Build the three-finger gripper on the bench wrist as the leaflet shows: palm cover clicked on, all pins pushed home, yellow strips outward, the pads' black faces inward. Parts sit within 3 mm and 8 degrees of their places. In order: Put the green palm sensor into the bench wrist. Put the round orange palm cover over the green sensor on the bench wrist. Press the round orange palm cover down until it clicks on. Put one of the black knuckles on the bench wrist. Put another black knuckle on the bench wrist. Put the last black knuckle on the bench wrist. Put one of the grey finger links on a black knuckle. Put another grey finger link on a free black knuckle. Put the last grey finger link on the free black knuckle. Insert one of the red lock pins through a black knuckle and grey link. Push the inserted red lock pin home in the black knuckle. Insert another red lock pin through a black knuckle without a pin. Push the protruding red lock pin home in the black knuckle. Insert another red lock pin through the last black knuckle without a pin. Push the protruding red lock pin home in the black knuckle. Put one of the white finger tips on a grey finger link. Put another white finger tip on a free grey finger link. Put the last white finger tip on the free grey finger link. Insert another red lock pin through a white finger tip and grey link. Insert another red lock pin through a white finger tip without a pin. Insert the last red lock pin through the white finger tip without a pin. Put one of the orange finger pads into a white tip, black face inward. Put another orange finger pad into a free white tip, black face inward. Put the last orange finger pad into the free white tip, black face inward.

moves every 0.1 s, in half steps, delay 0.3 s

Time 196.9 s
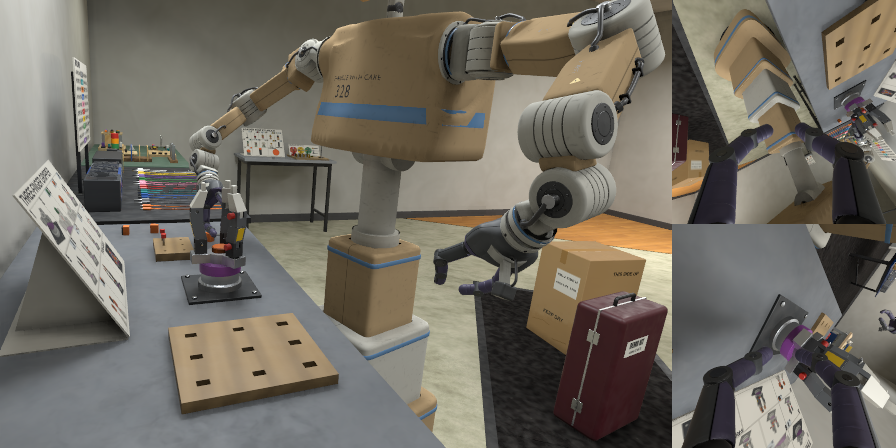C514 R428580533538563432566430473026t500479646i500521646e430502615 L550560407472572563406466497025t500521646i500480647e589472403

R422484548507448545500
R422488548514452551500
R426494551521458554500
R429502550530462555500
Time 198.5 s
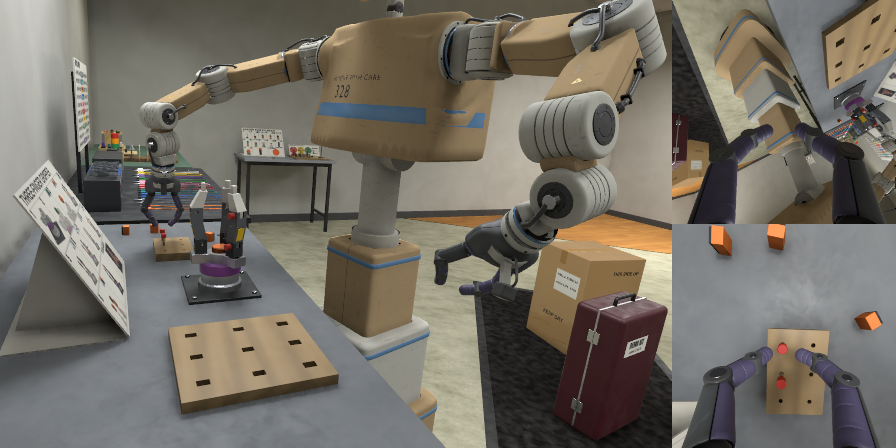C514 R382587562490597520591501541026t500479646i500521646e415488583 L550560407472572563406466497025t500521646i500480647e590472403

R501520504500498500500
R501518504
R501510504
hold
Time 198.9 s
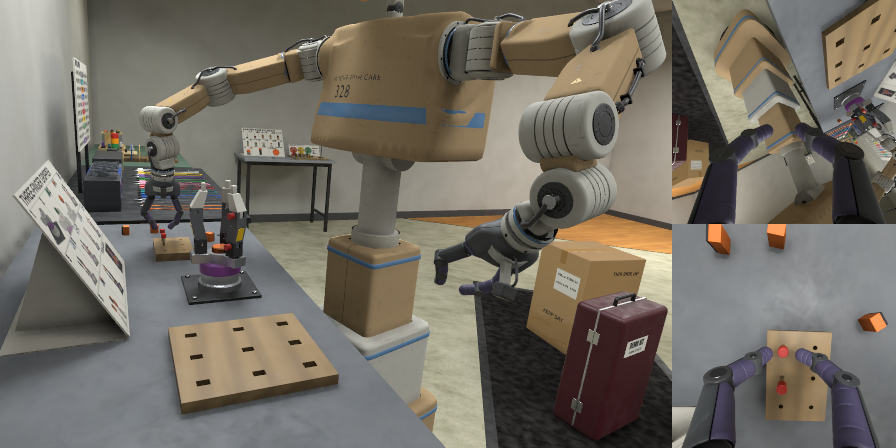C514 R382589562490597522591500541026t500479646i500521646e415489581 L550560406472572563406466497025t500521646i500480647e590472403

hold
R501498502t500505500i500495500
R498498501498502501500
Rt500505500
Rt500505500i500495500
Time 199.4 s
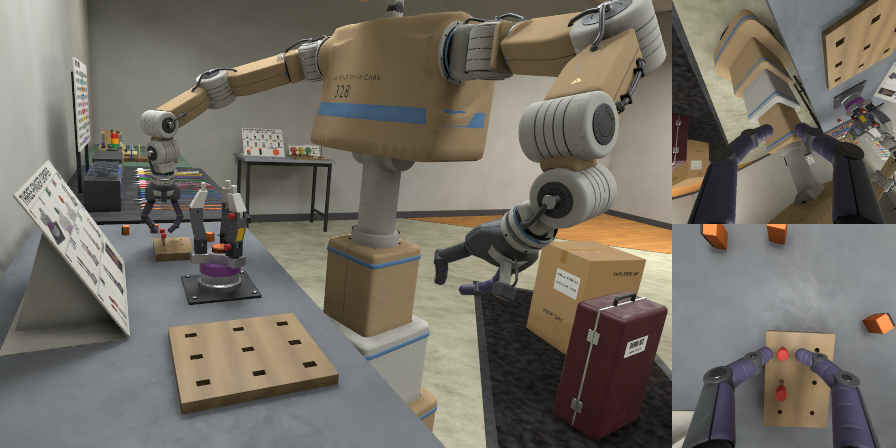C514 R382592563490597521591500541025t500479646i500521646e416491580 L550560407472572563406466497025t500521646i500480647e590472403

R503496503t500505500i500495500
Rt500505500i500495500
Rt500502499i500498499
R501496502t500505498i500493497
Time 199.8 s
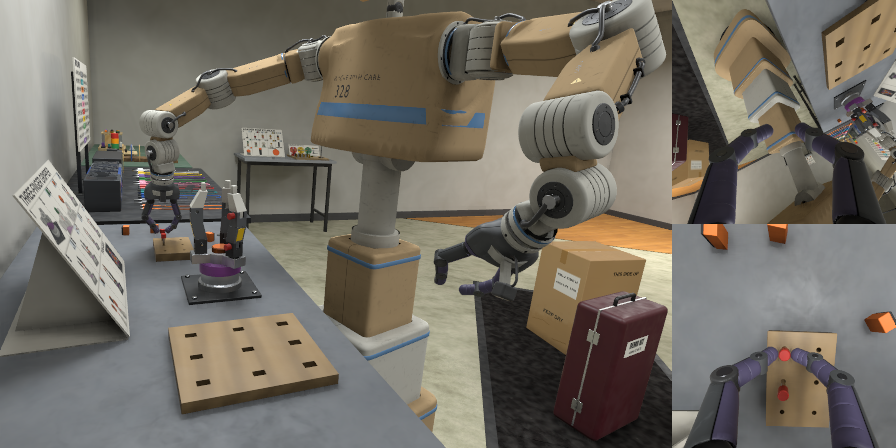C514 R381592562490597521591501541013t500486646i500515647e416491580 L550560407472572563406466497025t500521646i500480647e590472403

R503484503t500505497i500491496
R503468503t500506498i500490497
R503454503495500498500i500491497
R506444500488502492500t500506498
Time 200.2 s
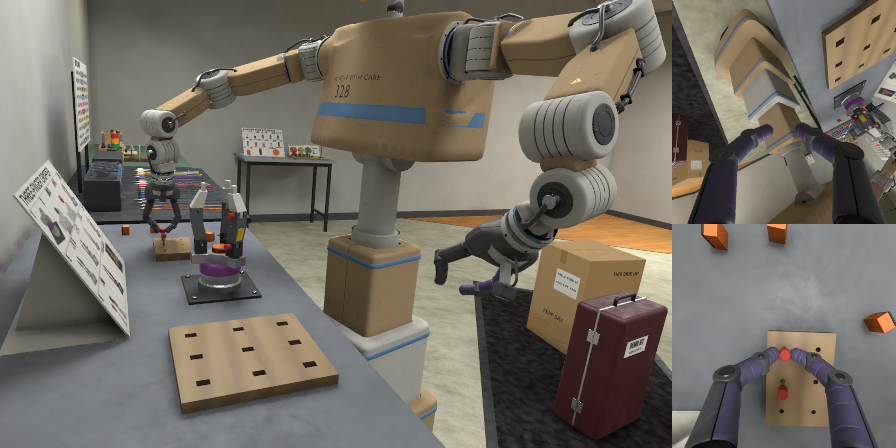C514 R381591562490597521591501541010t500487646i500514647e415491580 L550560407472572563406466497025t500521646i500480647e590472403

R515432479474506482500
R525424454457508474500
R536430434446510466500
R546446421440510463500
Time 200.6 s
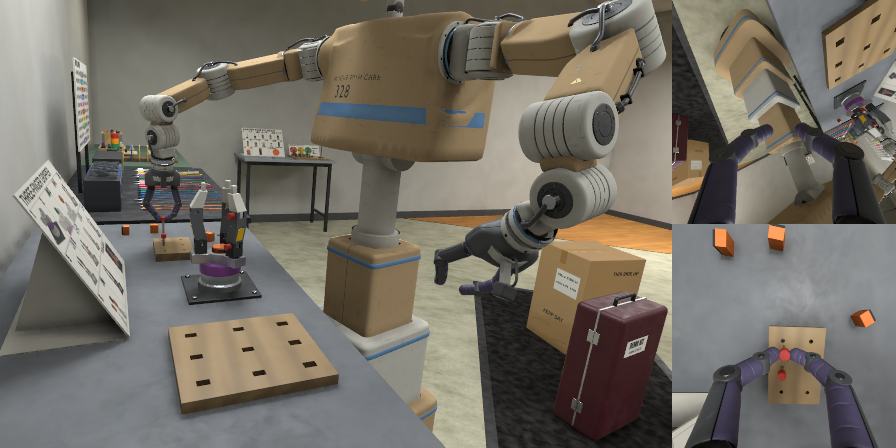C514 R382581561494599514592500540010t500487646i500514647e414486586 L550560407472572564406466497025t500521646i500480647e590472403

R554458418438510462500
R560464418435510461500e511518534
R562470424435510461500
R568472428433510462500
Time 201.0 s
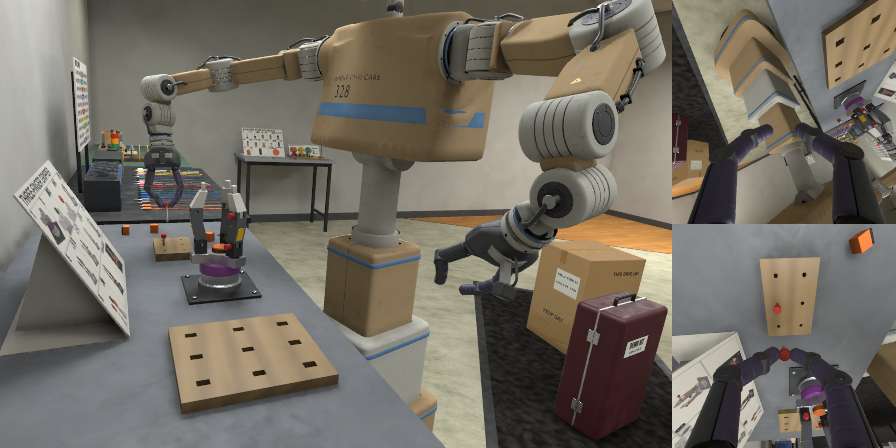C514 R391568545516595474594493534010t500487646i500514647e414481597 L550560407472572563406466497025t500521646i500480647e590472403

R571474429433510462500
R573478428436510463500
R565484431444508468500
R557490437453506473500
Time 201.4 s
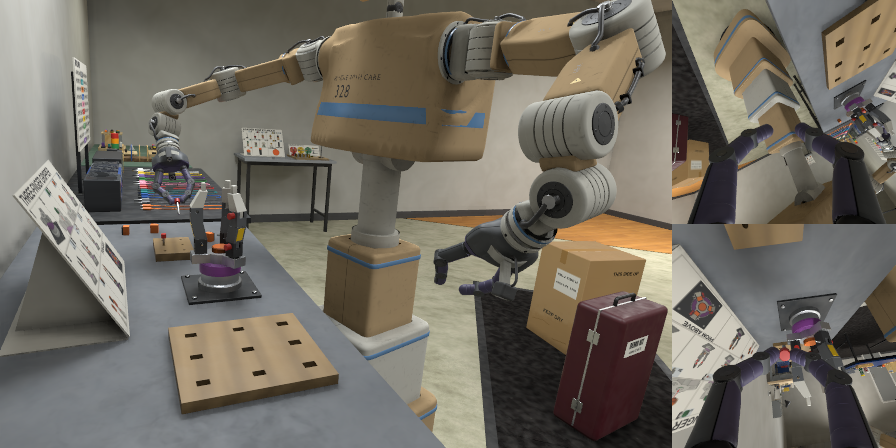C514 R405561527536566434593483533010t500487646i500514647e418487605 L550560407472572563406466497025t500521646i500480647e590472403

R539496452467504481500
R523500471480502488500
R510500487490502496500
hold
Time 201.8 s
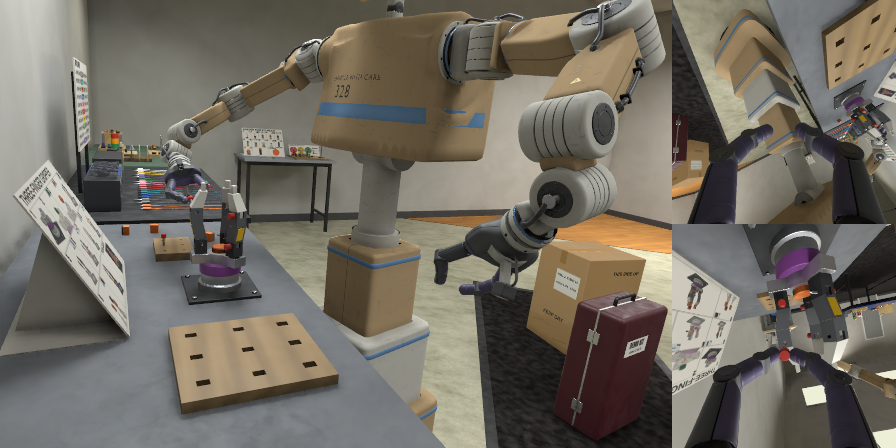C514 R418558511543529414590476537010t500487646i500514647e424500606 L550560407472572563406466497025t500521646i500480647e589472403

hold
hold
hold
hold
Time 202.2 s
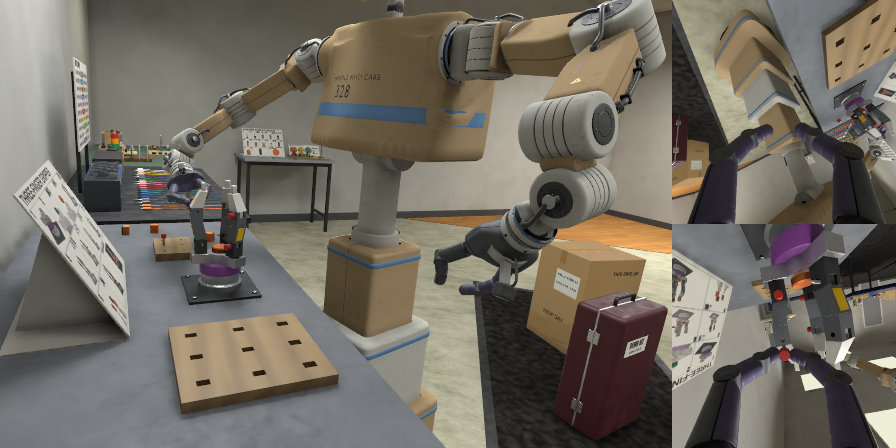C514 R420558509543522412589476538010t500487646i500514647e426505603 L550560407472572563406466497025t500521646i500480647e589472403

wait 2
R503504497500498500500
R503510492
R503508490500498500500
R503500492
R506498493
R506496493
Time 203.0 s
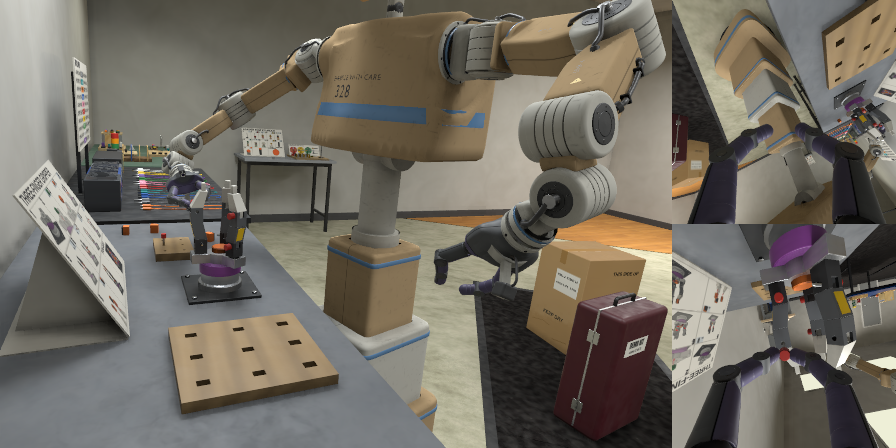C514 R420559507543522413589476538010t500487646i500514647e426506601 L550560407472572563406466497025t500521646i500480647e589472403

R505496496
R503498497
R502498499
hold
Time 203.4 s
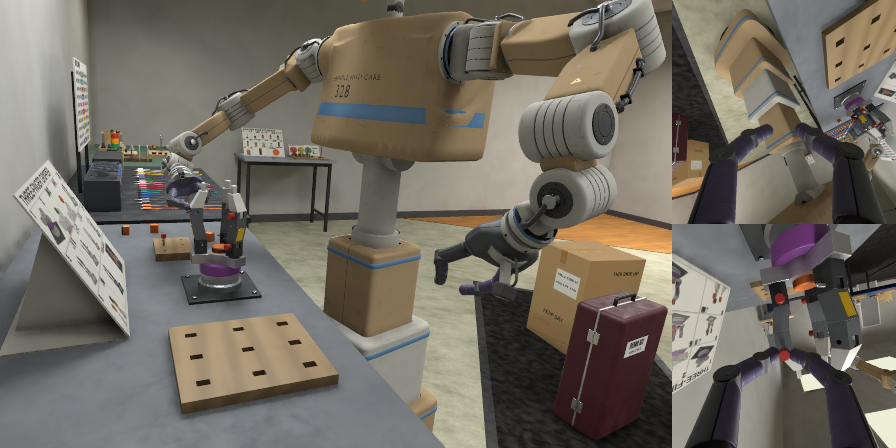C514 R421560505544522413589476539010t500487646i500514647e425506600 L550560407472572563406466497025t500521646i500480647e590472403

hold
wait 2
R505496496501500502500
R506494489503498501500
R508494488
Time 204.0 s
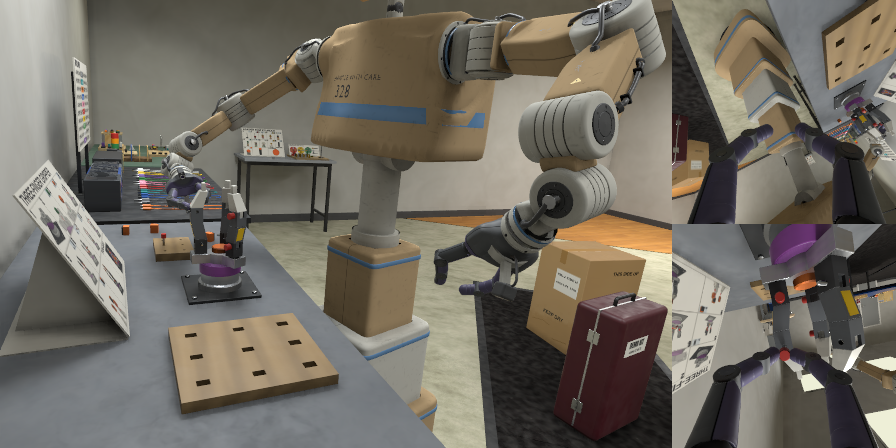C514 R421560505544522413589476539010t500487646i500514647e425506599 L550560407472572563406466497025t500521646i500480647e589472403

R507498491
R505498496
hold
hold
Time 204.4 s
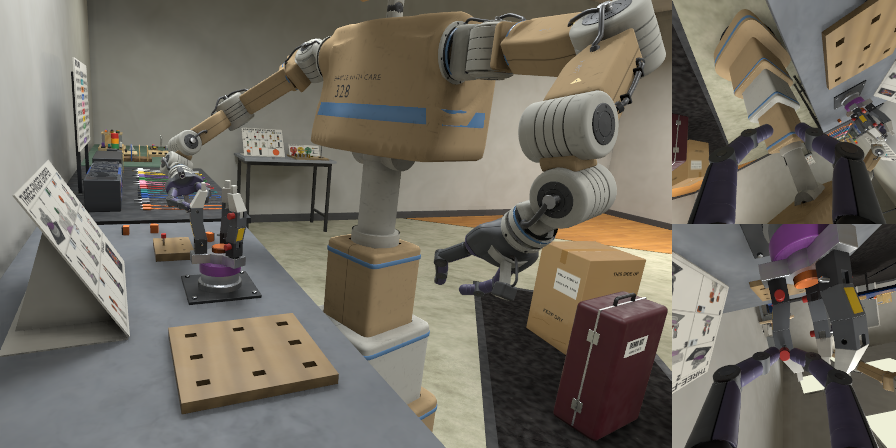C514 R422559502545523414589476539010t500487646i500514647e425506598 L550560407472572563406466497025t500521646i500480647e589472403

hold
Rt500503499i500496499
Rt500501500i500499500
Rt500498500i500502500
Rt500496500i500504500
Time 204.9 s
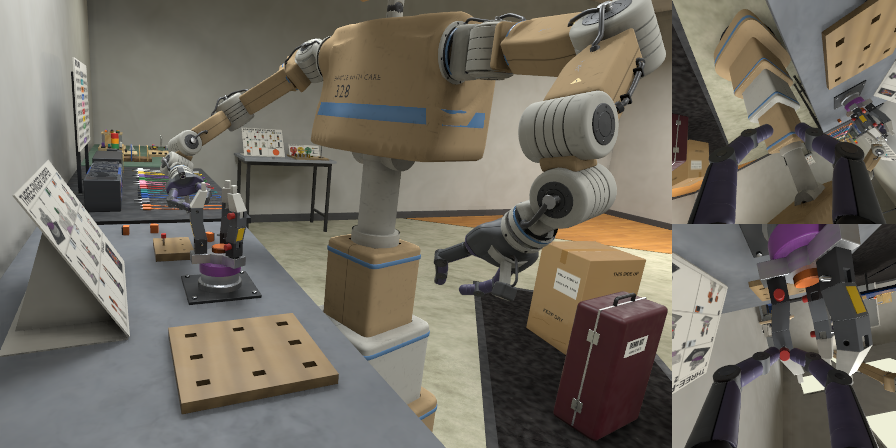C514 R422559502545523414589476539010t500487646i500514647e425507598 L550560407472572563406466497025t500521646i500480647e589472403

Rt500491499i500507499
Rt500493500
Rt500496500i500503500
hold
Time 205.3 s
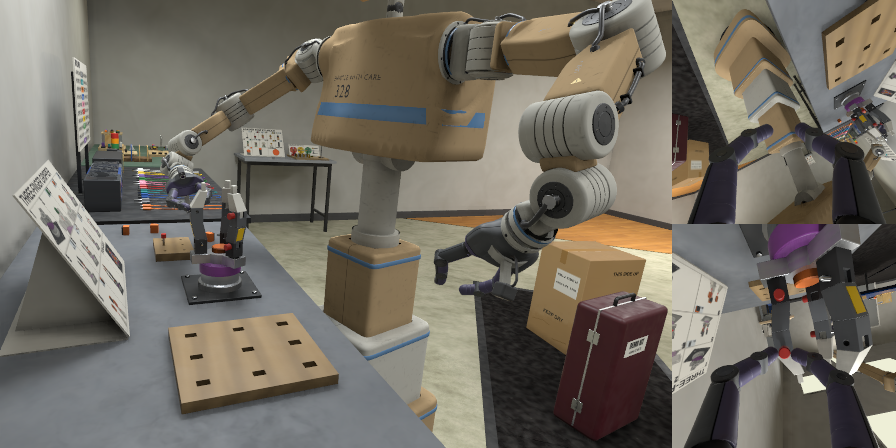C514 R422559502545523414589476539016t500484646i500517647e425507598 L550560407472572563406466497025t500521646i500480647e589472403

R498498507
R495498515
R490498519
R486500519
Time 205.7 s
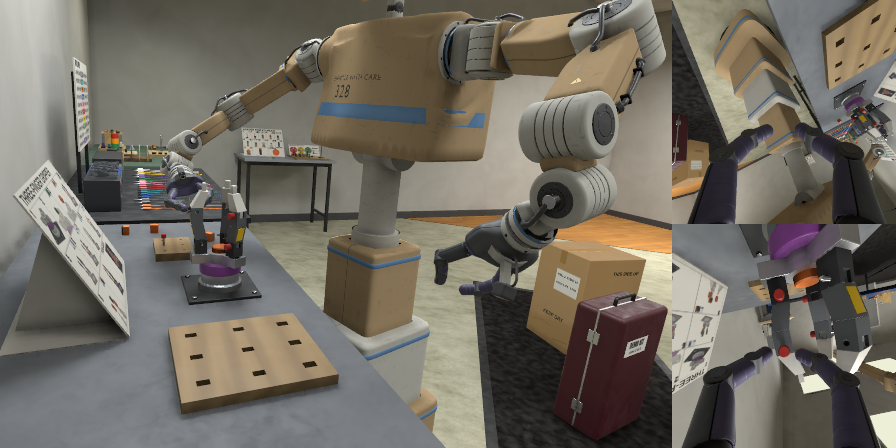C514 R422559502545523414589476539026t500479646i500521647e425507598 L550560407472572563406466497025t500521646i500480647e589472403

R480502510
R480504497
R487502488
R499500486
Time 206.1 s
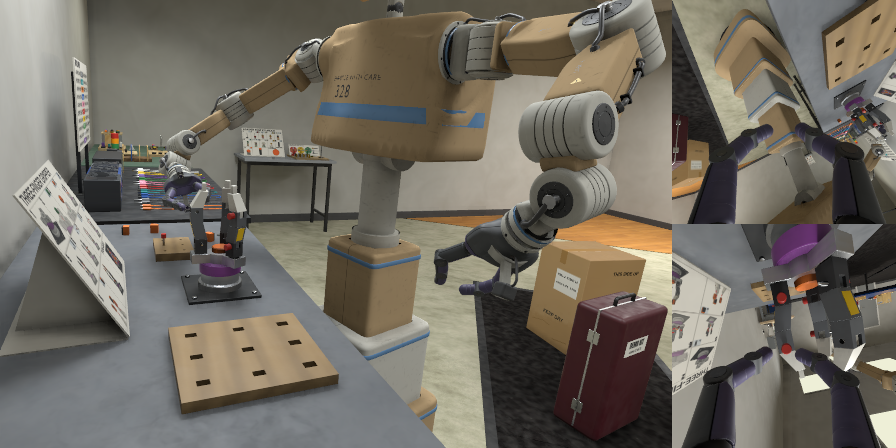C514 R420560505545523414589475539026t500479646i500521647e425506598 L550560407472572563406466497025t500521646i500480647e589472403

R507498484
R509498486
R509498486
R509498486
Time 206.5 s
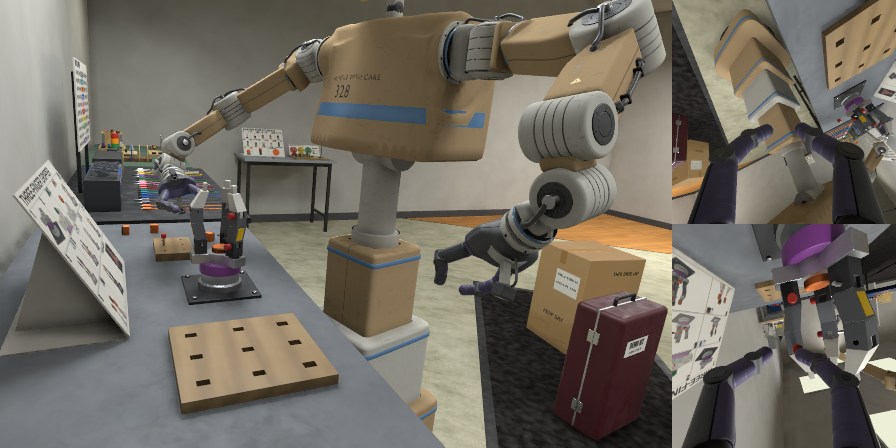C514 R417561502545523414589475539026t500479646i500521647e424506594 L550560406472572563406466497025t500521646i500480647e589472403

R508496488
R505496491
R504496494
hold
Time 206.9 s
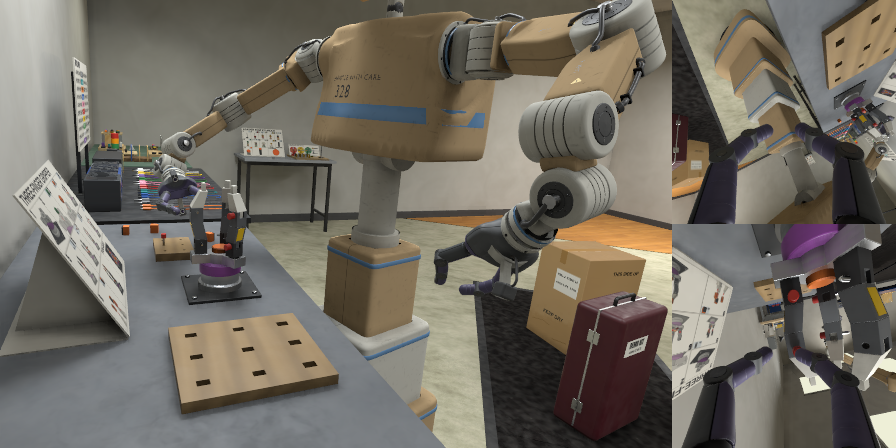C514 R419561498545523414589475539026t500479646i500521647e424507592 L550560407472572563406466497025t500521646i500480647e590472403

R500498504
R495498515
R493498520
R494498522
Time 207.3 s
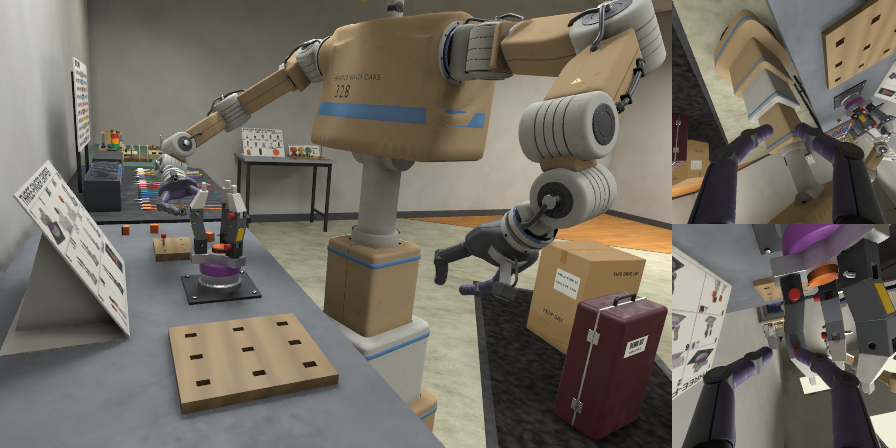C514 R420561497545523414589476539026t500479646i500521647e424507591 L550560407472572563406466497025t500521646i500480647e590472403

R496496517
hold
hold
R501498502
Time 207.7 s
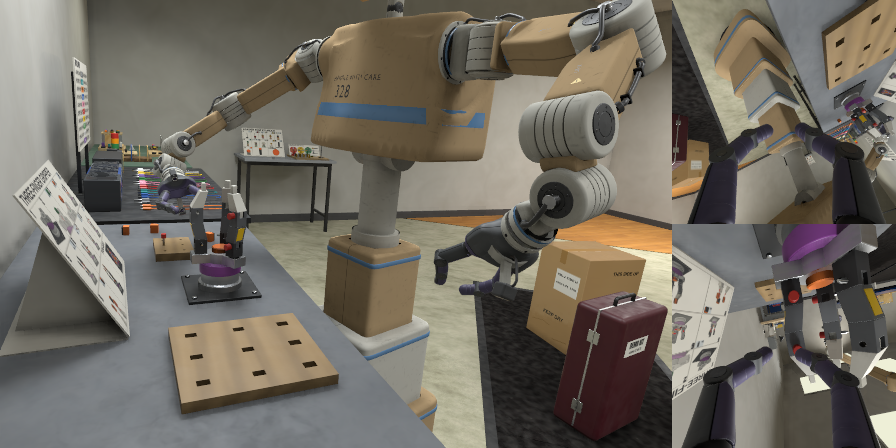C514 R418561501544523413589476539026t500479646i500521647e424506592 L550560407472572563406466497025t500521646i500480647e590472403

hold
hold
R498494512506508493500
R494492524514516486500
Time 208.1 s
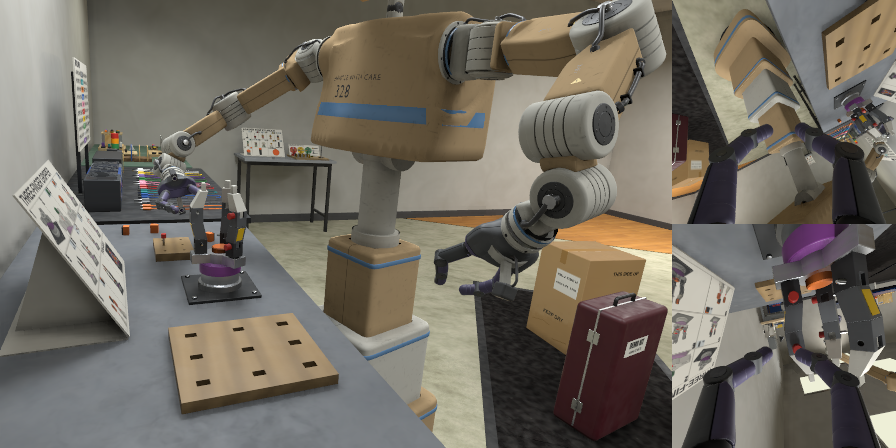C514 R418561501545523414589476539026t500479646i500521647e424506593 L550560406472572563406466497025t500521646i500480647e590472403

R486490536524528473500
R480490542528538463500
R479494545528542457500
R479496540525542454500
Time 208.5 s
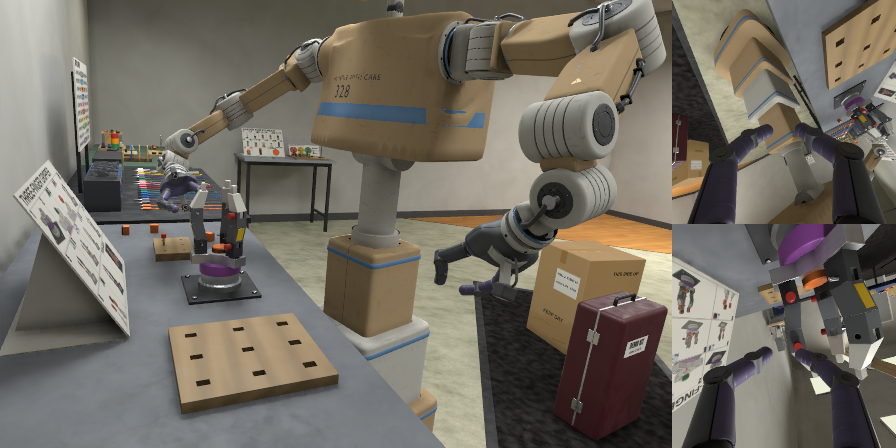C514 R416560504539527412589466529026t500479646i500521647e425506598 L550560406472572564406466497025t500521646i500480647e590472403

R481500538521544451500
R481502538516546448500
R481502538514544447500
R481502538511544446500
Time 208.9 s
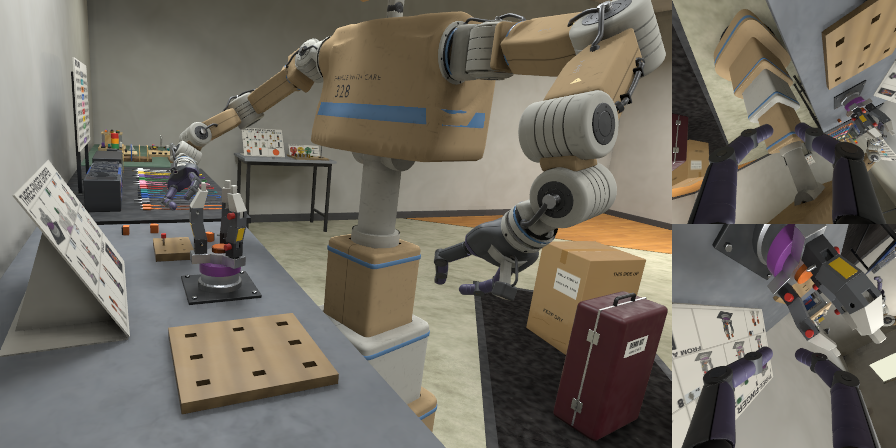C514 R412560512521535409576435492026t500479646i500521647e430505612 L550559407472572563406466497025t500521646i500480647e589472403

R480504536507544446500
R482508535505544447500
R482510535504544445500
R479510534500542446500
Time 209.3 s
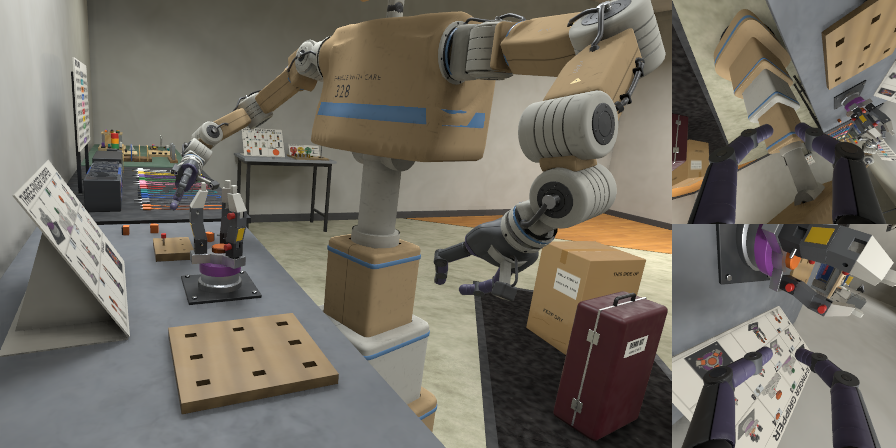C514 R407560520505539408537414465026t500479646i500521647e436505622 L550560407472572563406466497025t500521646i500480647e589472403

R477512535497542443500
R479512534495540444500e515504511
R479516534495540444500
R478520537493540445500
